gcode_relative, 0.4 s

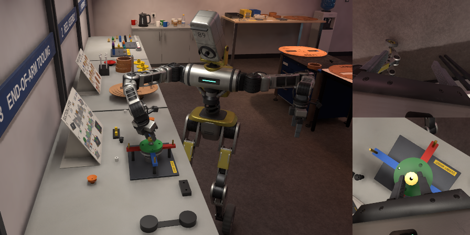R 463 -186 134, -44 11 -89, 24 97 0, 31. L 199 470 187, 0 0 -100, 99 15 0, 110. Base. Camera 1658 371 877, -85 -30 -43, -35 94 2

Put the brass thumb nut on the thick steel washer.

T1 G91 G1 X-0.5 Y0.0 Z-8.6 A0.0 B0.0 C0.0 S21.1
